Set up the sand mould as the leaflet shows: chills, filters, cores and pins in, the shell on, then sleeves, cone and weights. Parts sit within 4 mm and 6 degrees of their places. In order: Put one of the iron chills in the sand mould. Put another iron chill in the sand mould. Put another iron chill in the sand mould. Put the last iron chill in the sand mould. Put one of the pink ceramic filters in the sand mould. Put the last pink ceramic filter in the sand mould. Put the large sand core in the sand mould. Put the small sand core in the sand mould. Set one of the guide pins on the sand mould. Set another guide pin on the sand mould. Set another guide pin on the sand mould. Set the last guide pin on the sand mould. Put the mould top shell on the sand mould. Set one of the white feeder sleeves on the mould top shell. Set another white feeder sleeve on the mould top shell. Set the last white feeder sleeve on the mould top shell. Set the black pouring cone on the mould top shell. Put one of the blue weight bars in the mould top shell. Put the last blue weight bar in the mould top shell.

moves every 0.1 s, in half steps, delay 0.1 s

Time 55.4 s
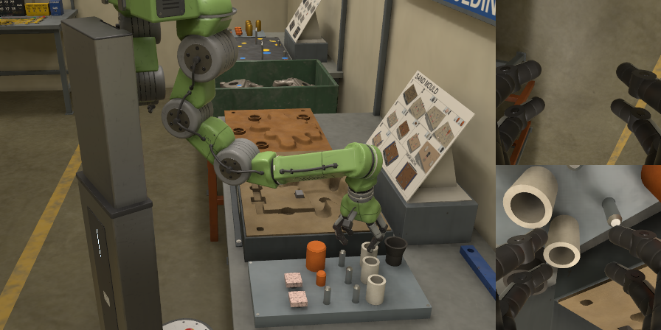C526 R572693536511597521412500548050t518467646i518533646m482533647r482467647e495645552 L398675732500600500404500473063t518539647i518461647m482461647r482539647e418634661

R426506441506464497500
R426506444506464497500
R424506445507462499500
R424506445508462500500
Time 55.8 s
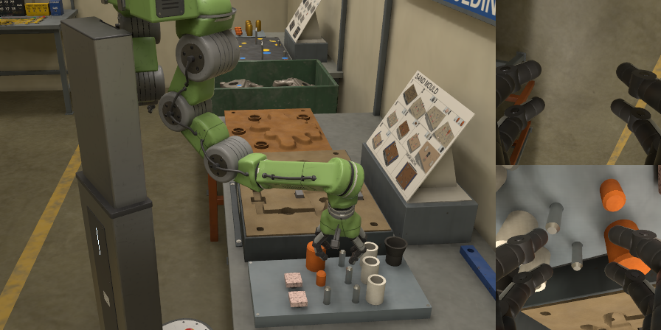C526 R554694522507595530402501520050t518467646i518533646m482533647r482467647e489641550 L398675732500600500404500473063t518539647i518461647m482461647r482539647e418634661

R424508445507464502500
R424510445507468502500
R430518451504474502500e498474483 Le500502500
R439526458501484501500
